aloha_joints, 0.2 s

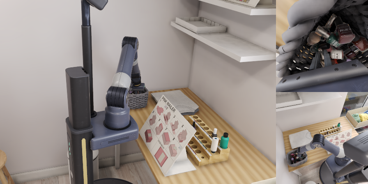R joints -52 58 80 -15 27 14, 419 423 66, 25 14 -96, -75 65 -11, 15. Torso joints 534. Base. Camera -482 -1271 1034, 42 80 -44, 89 -45 4
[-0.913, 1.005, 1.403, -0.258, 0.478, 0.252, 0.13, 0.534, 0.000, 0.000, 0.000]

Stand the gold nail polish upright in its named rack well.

[-0.916, 0.996, 1.407, -0.257, 0.482, 0.254, 0.09, 0.534, 0.000, 0.000, 0.000]
